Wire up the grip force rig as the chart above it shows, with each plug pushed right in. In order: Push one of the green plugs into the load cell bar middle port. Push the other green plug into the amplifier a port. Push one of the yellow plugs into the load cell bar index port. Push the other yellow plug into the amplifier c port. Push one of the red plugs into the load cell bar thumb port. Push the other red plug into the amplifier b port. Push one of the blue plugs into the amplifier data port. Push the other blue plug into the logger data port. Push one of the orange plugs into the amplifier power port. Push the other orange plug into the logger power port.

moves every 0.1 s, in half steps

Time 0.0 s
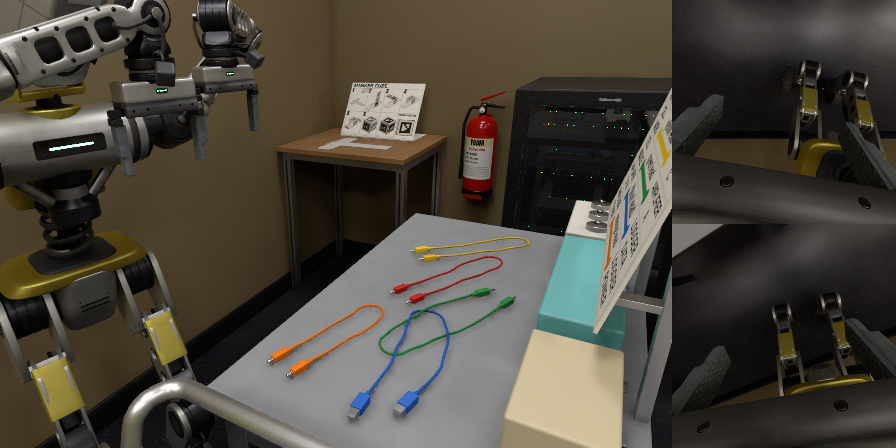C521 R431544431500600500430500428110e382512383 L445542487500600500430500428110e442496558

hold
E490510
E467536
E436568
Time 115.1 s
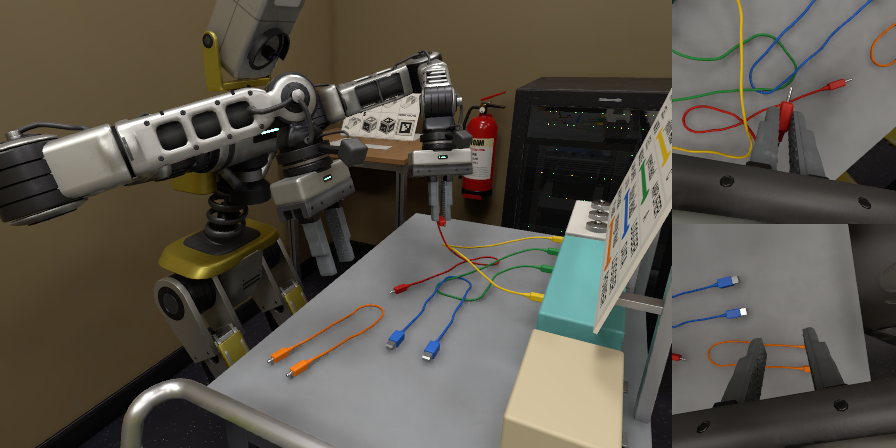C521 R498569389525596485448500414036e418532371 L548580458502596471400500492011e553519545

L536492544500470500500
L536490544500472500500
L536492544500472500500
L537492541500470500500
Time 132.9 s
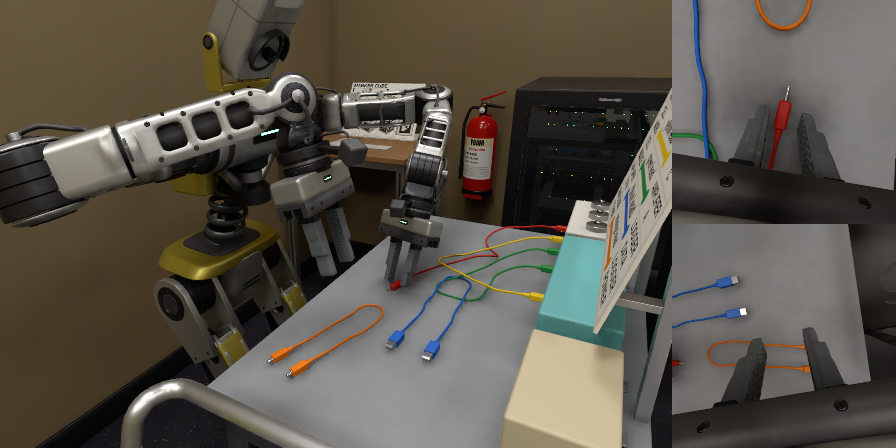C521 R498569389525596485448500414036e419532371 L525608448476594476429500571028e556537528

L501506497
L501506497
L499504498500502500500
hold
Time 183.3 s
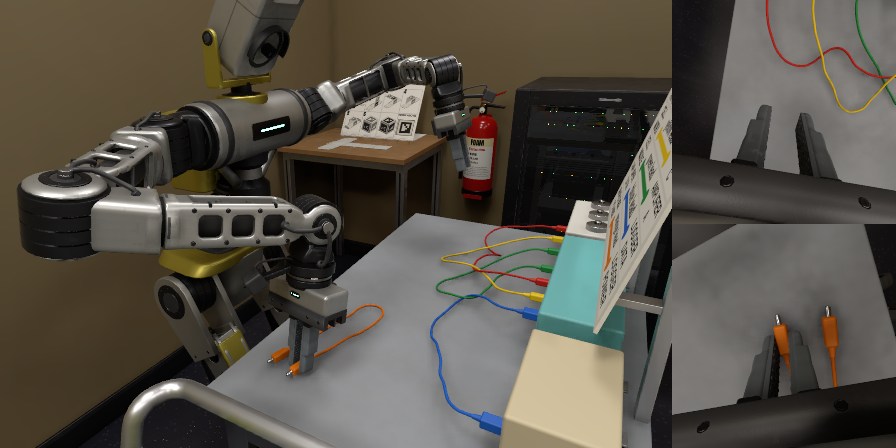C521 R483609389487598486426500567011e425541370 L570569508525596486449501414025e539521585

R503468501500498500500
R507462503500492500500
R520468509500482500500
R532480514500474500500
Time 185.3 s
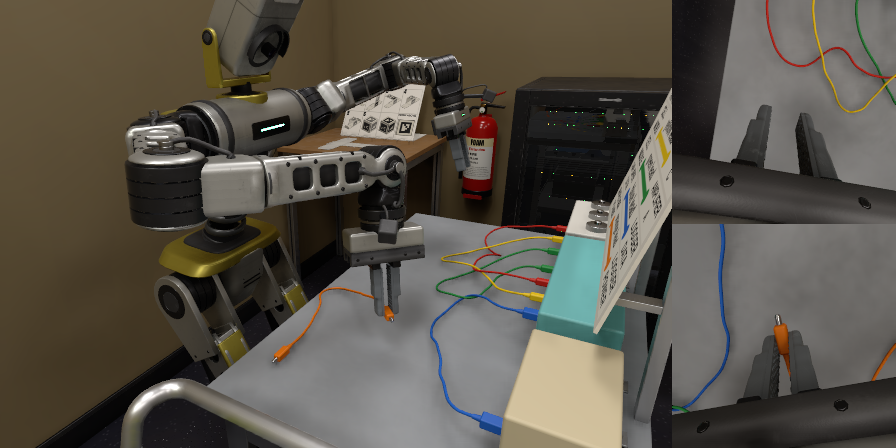C521 R517596403504598482403499474011e453537376 L570569508525596486449501414025e539521585

R552504497501470497500
R553504496501468497500e526496512
R553504496500468500500
R553502496500470500500
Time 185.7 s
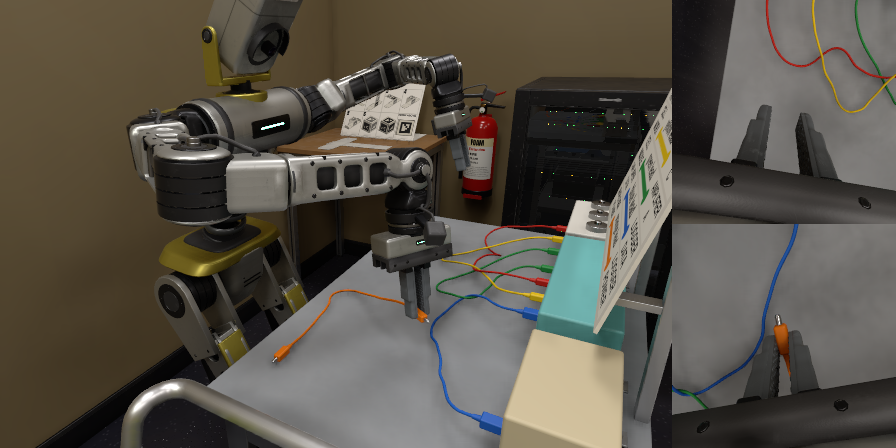C521 R529597402509598484412500452011e459536379 L570569508525596486449501414025e539520585

R552504497499470498500
R552502497499470498500
R553504498500470500500
R555506497500470500500
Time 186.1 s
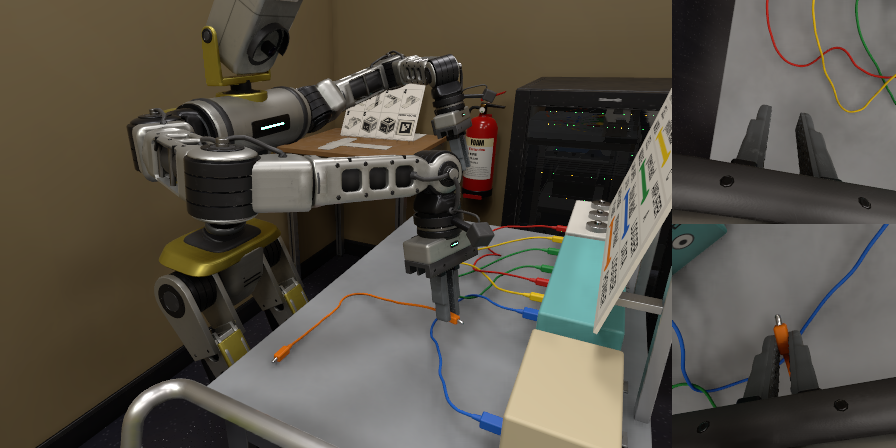C521 R540598401512598486425500434011e466538383 L570569508525596486449501414025e539520585

R555506495499468498500
R552504494499470498500
R551504492500474500500
R550506491500478500500
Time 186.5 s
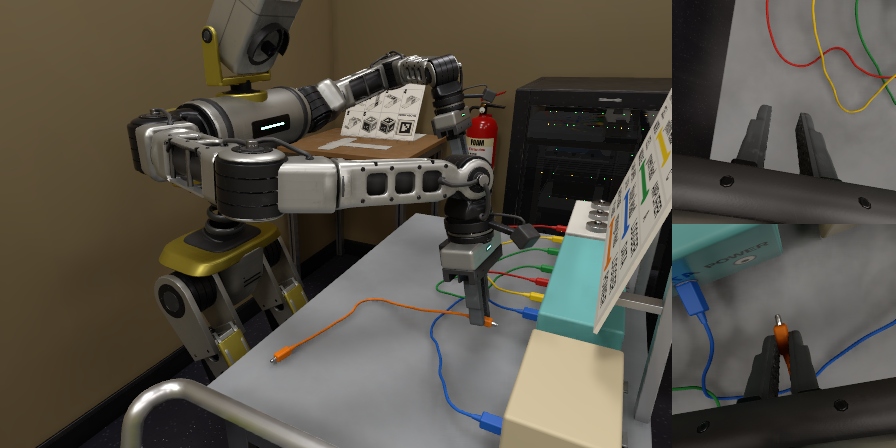C521 R552599400515598489442500419011e474540389 L570569508525596486449501414025e539520585

R542508488499484498500
R531510486499492498500
R522510487
R517506490
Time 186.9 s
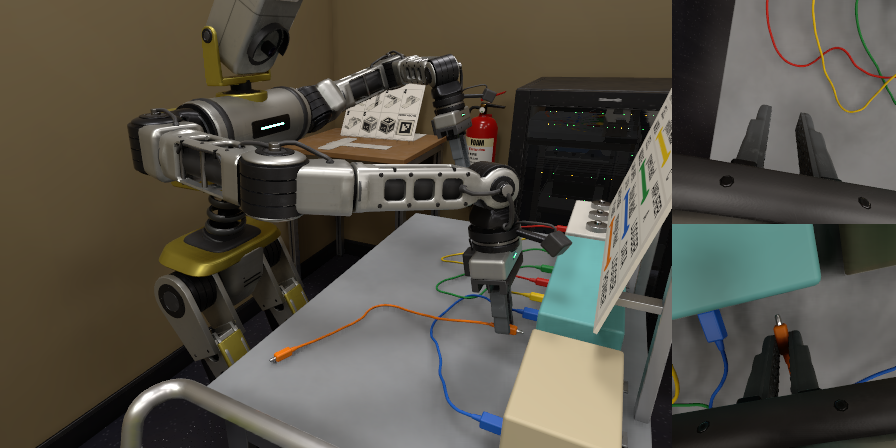C521 R559601397516598490448500415011e479542394 L570569508525596486449501414025e539520585

hold
R502500499
hold
hold
R502500499
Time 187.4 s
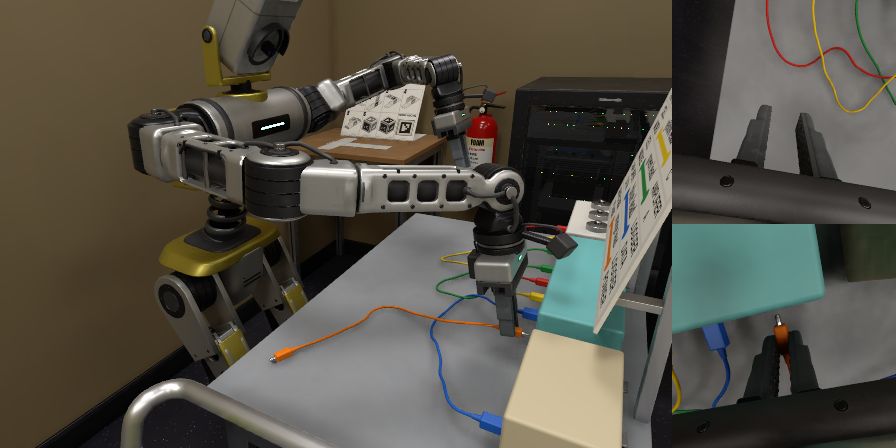C521 R560601396516598490448500415011e480542395 L570569508525596486449501414025e539520585

R503500498
R506500499
R506502499
R503502498
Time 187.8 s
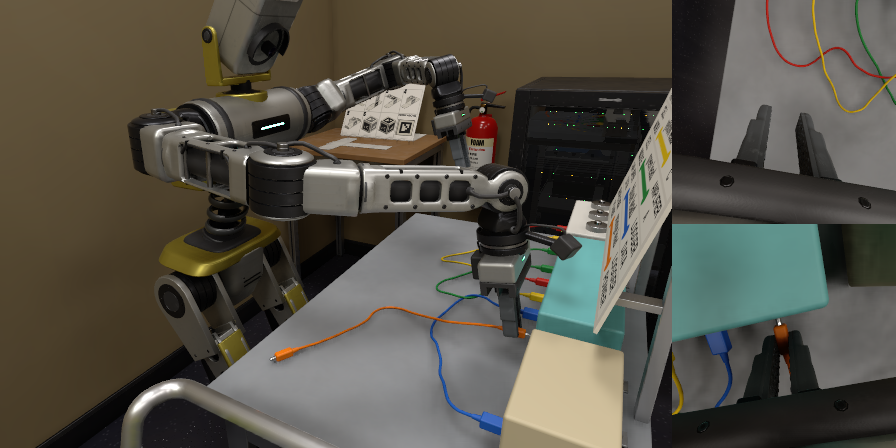C521 R562602396516598490448500415011e481542396 L570569508525596486449501414025e539520585

R503500498
R503498498
hold
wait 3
R502500499
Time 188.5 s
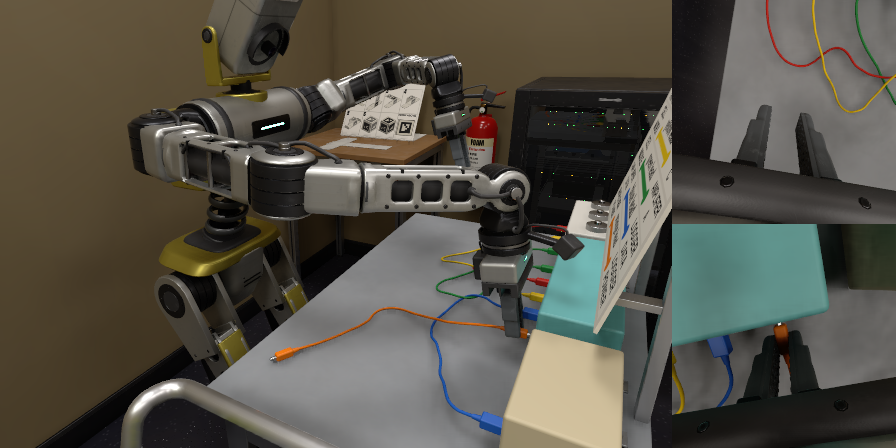C521 R562601396516598490448500415011e481542396 L570569508525596486449501414025e539520585

hold
hold
R502500499
hold
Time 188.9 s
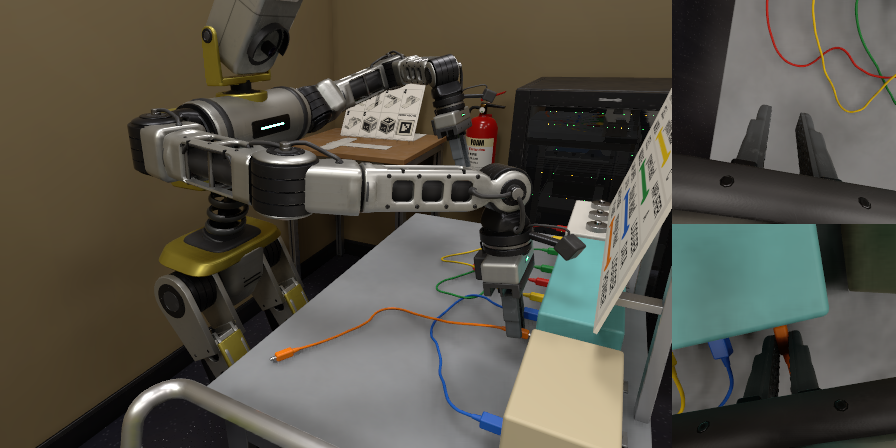C521 R562601395516598490448500415011e482542397 L570569508525596486449501414025e539520585

R503498501
R502500499
R503500498
R503500498
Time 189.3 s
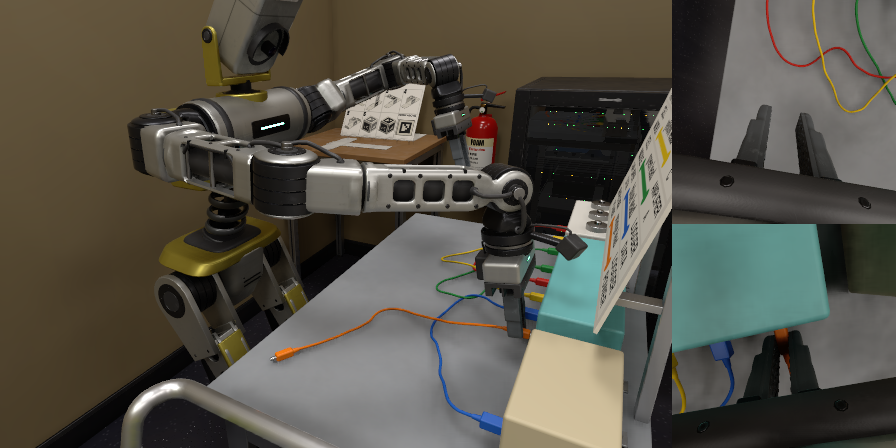C521 R563601395516598490448500415011e482542397 L570569508525596486449501414025e539520585

R503500498
R503500498
R505500497
hold
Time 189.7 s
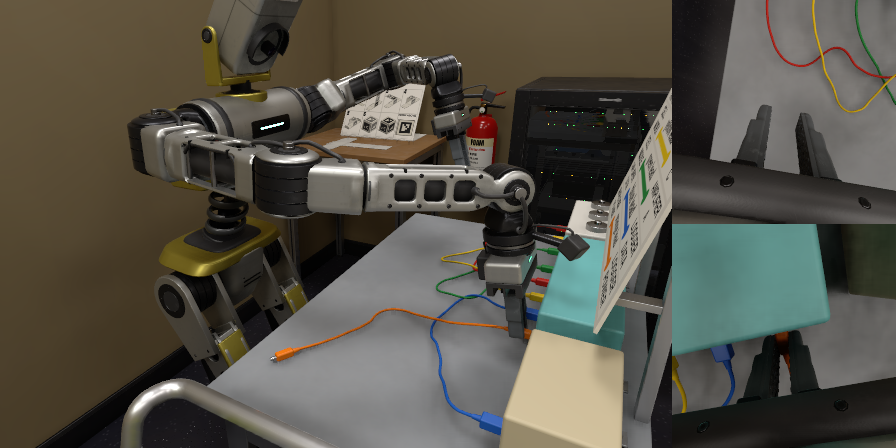C521 R563601395516598490448500415011e483542398 L570569508525596486449501414025e539520585

R505500497
hold
R505500497
hold
hold
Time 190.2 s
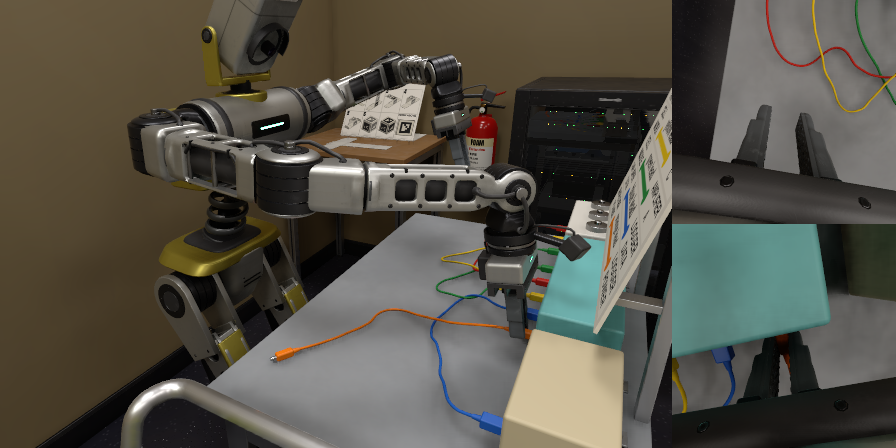C521 R563601395515598490448500415011e483542398 L570569508525596486449501414025e539520585

R505500497
R507500496
hold
R507500496
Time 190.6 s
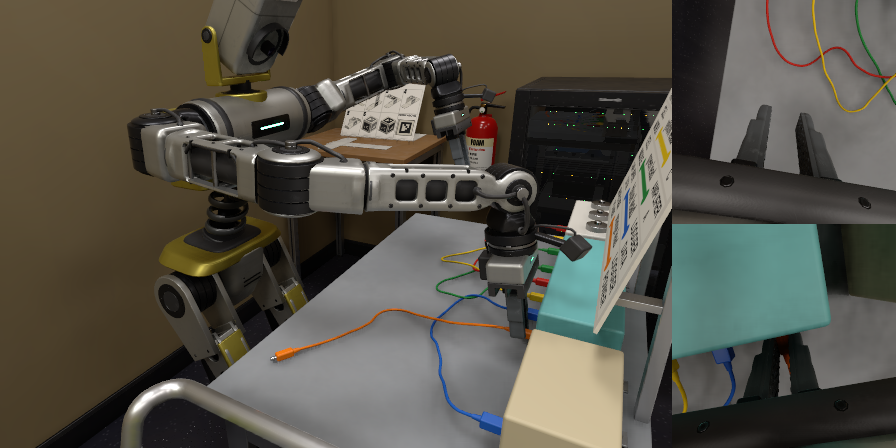C521 R563601395515598490448500415011e483542399 L570569508525596486449501414025e539520585

R509500495
hold
R510500494
hold
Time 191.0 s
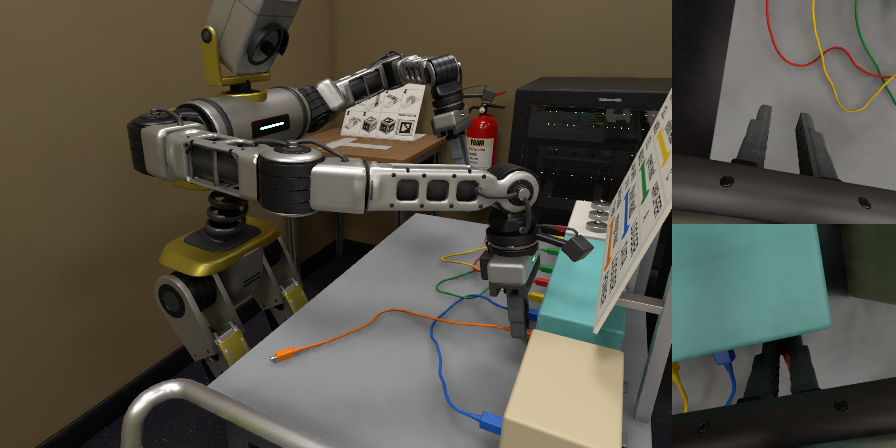C521 R564601395515598490448500415011e484542399 L570569508525596486449501414025e539520585

R512500493
hold
R510500494
hold
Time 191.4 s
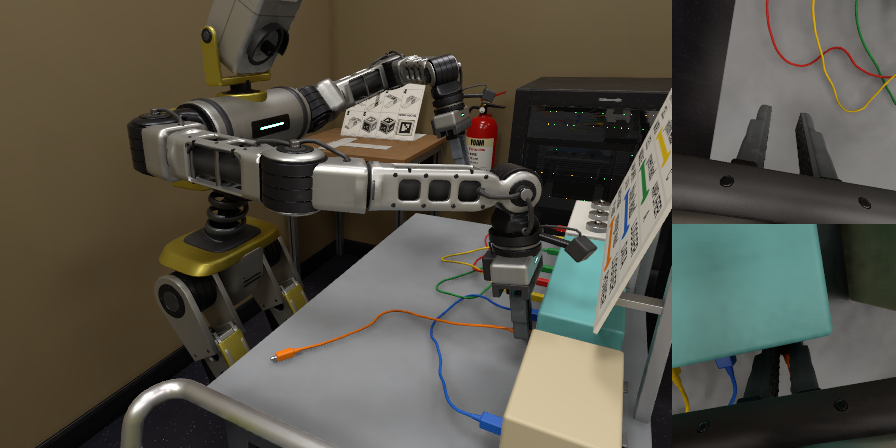C521 R565601394515598490448500415011e484542400 L570569508525596486449501414025e539520585

R510500494
hold
hold
R507500496
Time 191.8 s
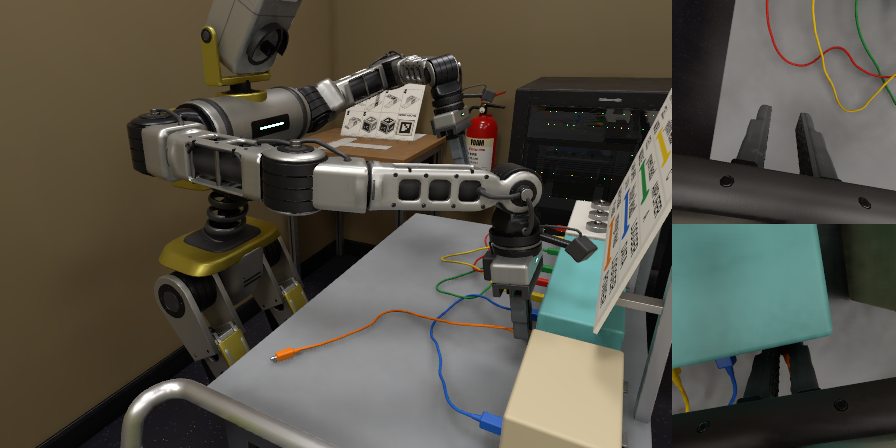C521 R565601394515598491448500415011e485542401 L570569508525596486449501414025e539520585

R503500498
R502500499
R500500500
R498500501
